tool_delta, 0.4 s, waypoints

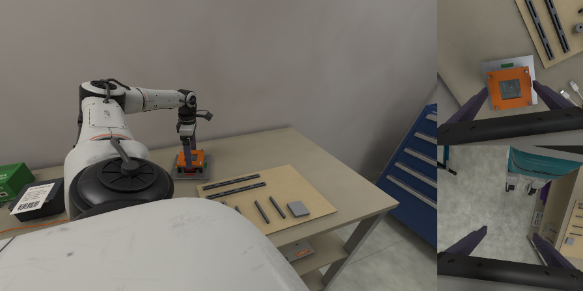R 319 188 -83, 0 100 0, -34 0 94, 128. L -119 479 653, 0 100 0, -1 0 -100, 125. Base. Head 70 33. Camera 1393, 0 54 84, 100 0 0

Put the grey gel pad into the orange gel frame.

R500500500 L506502466500500499457 B500500500 E500500
